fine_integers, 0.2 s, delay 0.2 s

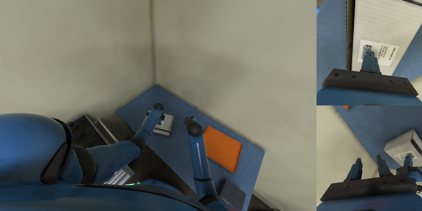R 568 -59 267, 70 6 -71, -59 61 -53, 44. L 592 167 96, 8 0 -100, 100 5 8, 2. Base. Camera 104 23 934, 61 19 -77, 30 -95 0
56754,-5893,26717,-10818,21391,-3666,4389,59171,16739,9589,21235,22271,877,153,0,0,0

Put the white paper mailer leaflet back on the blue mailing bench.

57080,-8000,30425,-7896,22568,-2072,4890,57190,18304,12657,20282,23169,921,0,1,5,0
